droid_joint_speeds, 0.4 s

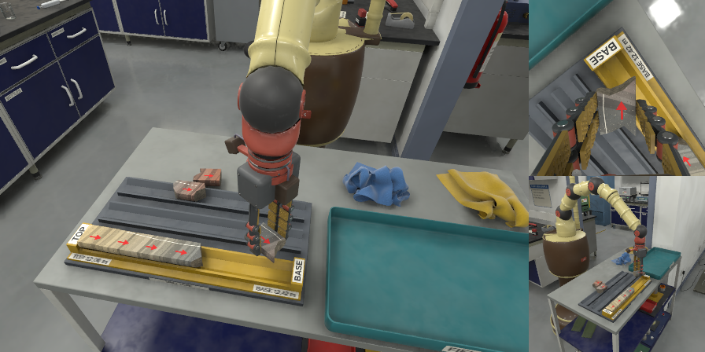R joints 3 42 26 64 1 48 -58, 743 -33 104, 0 1 -100, 82 -57 -1, 47. Torso joints 269. Base. Camera 1110 5 583, -74 -9 -67, -15 99 3

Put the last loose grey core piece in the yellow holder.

[0.24, 0.18, -0.10, -0.20, 0.00, 0.14, -1.39, 0.72, 0.000, 0.000, 0.000, 0.000]
